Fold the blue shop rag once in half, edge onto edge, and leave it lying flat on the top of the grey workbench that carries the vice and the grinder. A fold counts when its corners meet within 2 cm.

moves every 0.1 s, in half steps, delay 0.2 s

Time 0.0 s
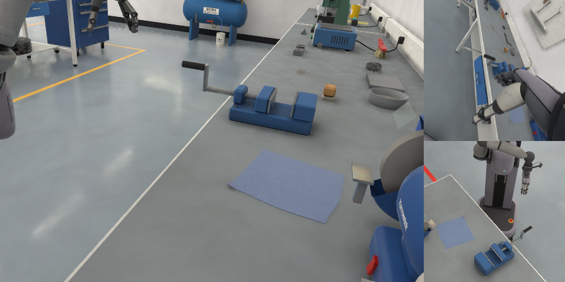C527 R444539466500600500589500545081t513490603i518589604m503590605r489590602e448483384

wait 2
Ri501500500r500491501
Rm501500500r500464495
Ri502500500m502500500r502447473
Rr502457456
Rr502481464
Rr501497482
Rr500499494
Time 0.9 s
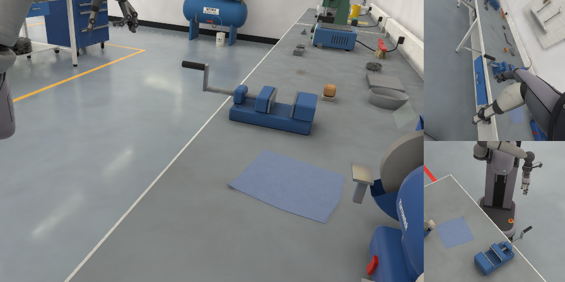C527 R444539466500600500589500545081t513490603i520589604m505590605r491536577e448483384

Rt500501500i500499500m500499500r500500495
R513502491500504500500t500509501i500488501m500491500
R532506479500512500500t500512501i500485501m500488500
R561512462500522500500t500515501i500487500m500488500
R586516449500528500500t500511500i500496500m500489500
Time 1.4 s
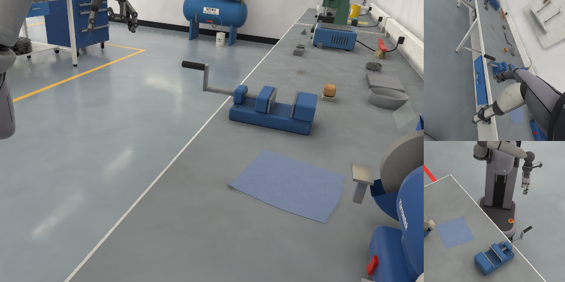C527 R444539466500600500589500545081t513492604i520585605m505587605r491533556e448483384

R606522437500532500500t500505500i500496500m500495500
R616526430500534500500i500499500m500499500
R623532425500534500500t500509500i500495500m500497500r500500499
R625536423500536500500t500501500i500499500m500499500r500501500
R627540424500536500500t500509499i500495500m500495499r500500499
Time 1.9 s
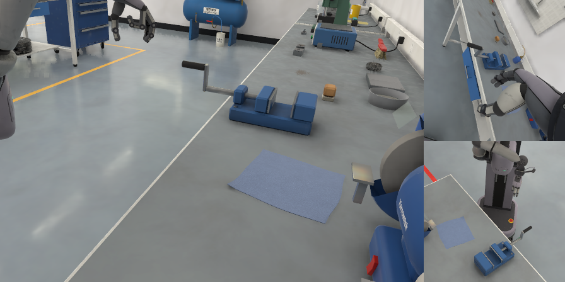C527 R460542457500600500596500529053t513506605i520572605m505573605r491533555e454483377

R627544424498536500500t500497500i500501500m500499500r500500501
R625546423498536500500
R625548423498536500500
R623552425500536500500
R623554425500536500500e533528474
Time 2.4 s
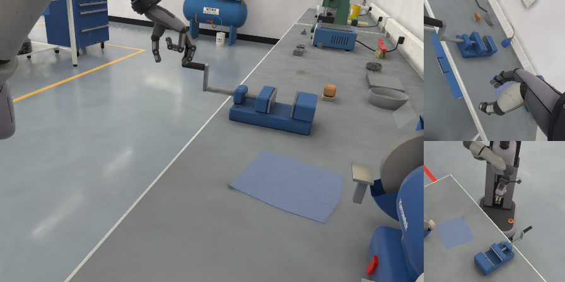C527 R485550442499600500600501506047t513510605i520570605m505570605r491534555e463487367

R623558427500536498500
R621560427498536498500
R619564429498536498500
R617568429498536500500
R614572430500534500500
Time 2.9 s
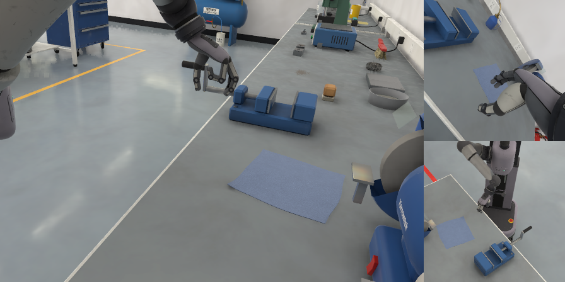C527 R509561428499600501598501482050t513508605i520571605m505570605r491534556e469493361

R614576430500534500500
R606576435500532498500
R595574442500526498500
R578568452500518498500
R561560460
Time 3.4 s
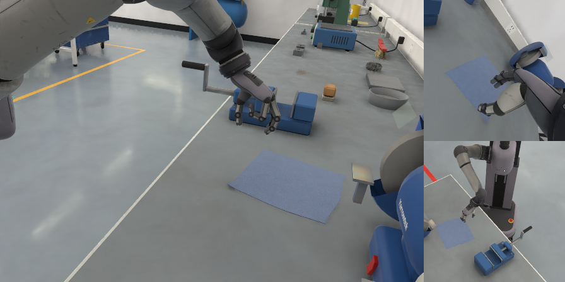C527 R531575415499600500592501460050t513508605i520571605m505570605r491534556e477502361

R546552471
R535544478
R524532485
hold
hold
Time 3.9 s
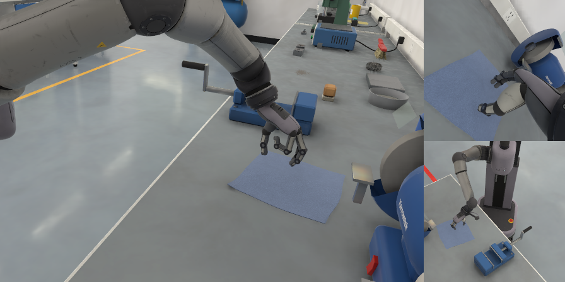C527 R544587407499600501588501453050t513508605i520571605m505570605r491534556e482511362

hold
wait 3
R496496504
hold
hold
hold
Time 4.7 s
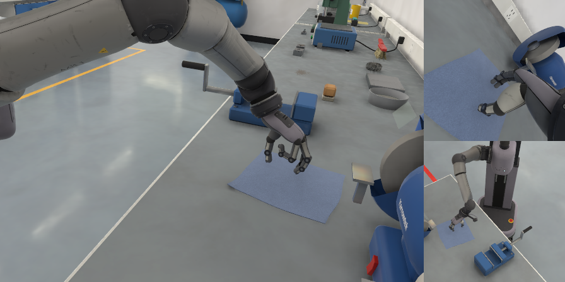C527 R546589406499600501588501453050t513508605i520571605m505570605r491534556e483513362

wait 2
R498502502
R498506502
R498510500
R498510500
R496512500
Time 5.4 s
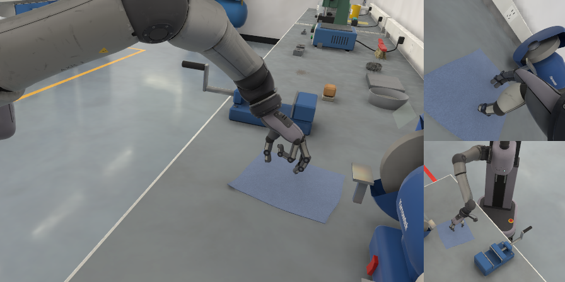C527 R545589406499600501588501453050t513508605i520571605m505570605r491534556e483513362

R496512502
R498512502
R498512502
R498512500
R498512500
